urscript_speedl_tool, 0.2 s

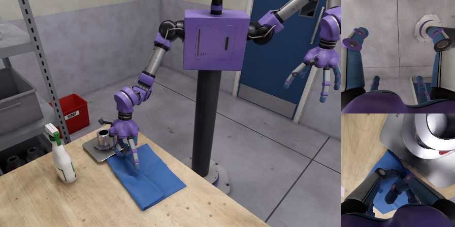R -219 787 815, -12 96 -25, 82 24 53, 1, tips 0 -5 175, -25 0 113, -1 16 179, -140 0 160. L 633 517 972, 0 100 0, -100 0 5, 195, tips 0 110 179, 110 0 179, 0 -110 179, -110 0 179. Camera 816, 0 57 82, 100 0 0

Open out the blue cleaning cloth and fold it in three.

speedl(in_tool([0.000, 0.000, 0.000, 0.00, 0.00, 0.00]), a=5) # right
rq_move(233) # right
set_thumb([0.000, -0.085, 0.033]) # right
set_index([0.000, 0.000, 0.000]) # right
set_middle([-0.002, 0.084, 0.029]) # right
set_ring([0.000, 0.000, 0.000]) # right
speedl(in_tool([0.000, 0.000, 0.000, 0.00, 0.00, 0.00]), a=5) # left
rq_move(0) # left
set_thumb([0.000, 0.000, 0.000]) # left
set_index([0.000, 0.000, 0.000]) # left
set_middle([0.000, 0.000, 0.000]) # left
set_ring([0.000, 0.000, 0.000]) # left
